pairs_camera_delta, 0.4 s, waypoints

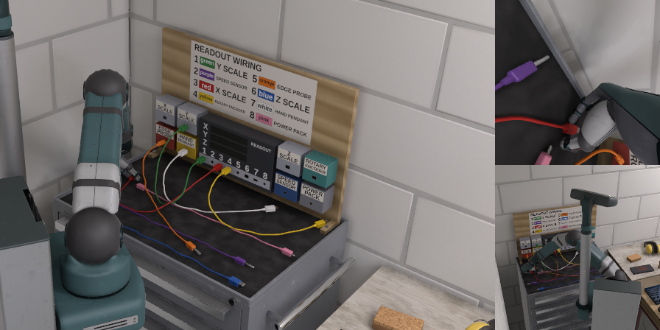R -348 27 2214, 39 68 63, -66 -27 70, 18, tips 12 8 124, 20 43 118, 5 40 64. Base. Camera 1118, 6 -87 -48

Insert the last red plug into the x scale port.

position x=+1 y=+0 z=+2 rotation rx=+0.2 ry=+0.1 rz=+0.3 grip=+1 thumb thumb_x=+0 thumb_y=+0 thumb_z=+0 index index_x=+0 index_y=+0 index_z=+0 middle middle_x=+0 middle_y=+0 middle_z=+1 | base forward=+0 left=+0 turn_left=+0.0
